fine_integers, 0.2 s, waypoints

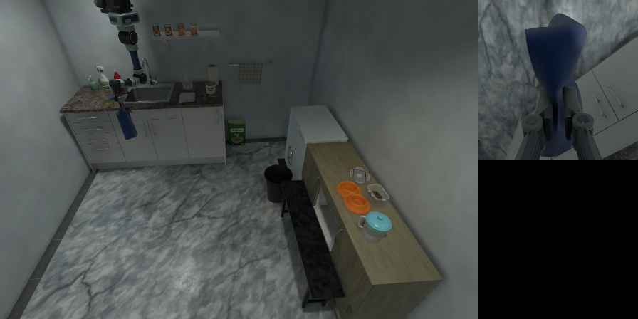R -60 283 303, 0 0 -100, 100 -2 0, 9. Base. Camera -2041 1426 1395, 43 -64 -64, -84 -54 -1
-6049,28330,30259,-22421,-21966,-27,889,0,0,0

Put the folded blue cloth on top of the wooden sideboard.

-6061,28317,30271,-22370,-22019,-39,514,-6397,-1615,267
